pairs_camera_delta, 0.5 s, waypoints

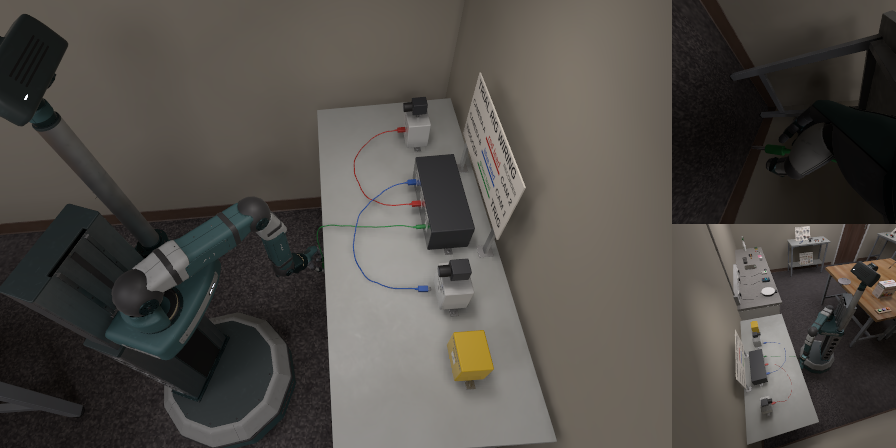R -51 161 1632, 59 52 62, 20 -84 50, 17, tips 15 24 125, 15 69 126, 6 43 74. Base. Camera 2024, -6 -54 -84

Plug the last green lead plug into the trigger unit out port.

position x=-2 y=+0 z=+0 rotation rx=+0.2 ry=-0.3 rz=-0.4 grip=-15 thumb thumb_x=+0 thumb_y=+10 thumb_z=+0 index index_x=+0 index_y=-11 index_z=+0 middle middle_x=+0 middle_y=+0 middle_z=+0 | base forward=+0 left=+0 turn_left=+0.0
